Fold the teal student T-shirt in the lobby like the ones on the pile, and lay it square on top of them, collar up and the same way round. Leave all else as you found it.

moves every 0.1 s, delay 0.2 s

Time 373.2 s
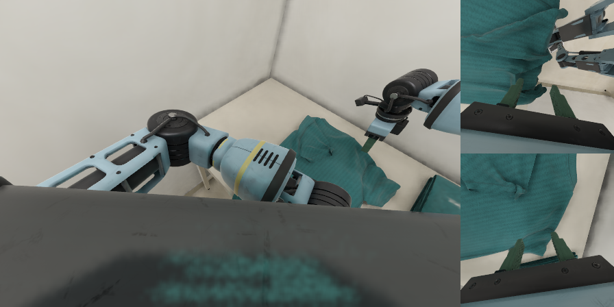C558 R625612330524596490572489569055e635538265 L530620267483599503426489433055e472566302

B468466500
B470468500
B473471500
B476474500
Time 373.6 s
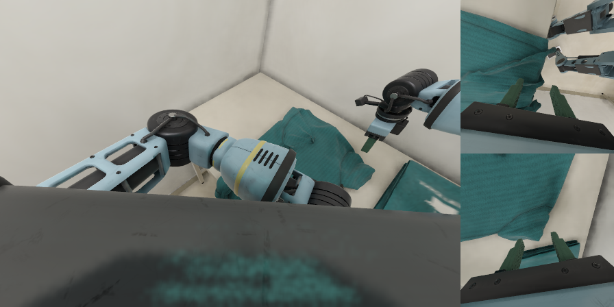C558 R625612330524597490572489569055e634538266 L530620267483599503426489433055e472566302

B480478500
B485483500
B490489500
B495495500
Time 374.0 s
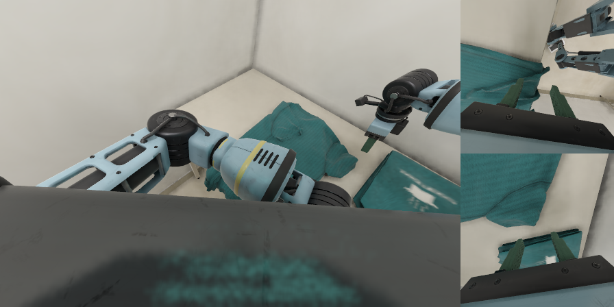C558 R625613330524597490572489569055e634538266 L530620267483598503426489433055e471566303

hold
hold
hold
hold
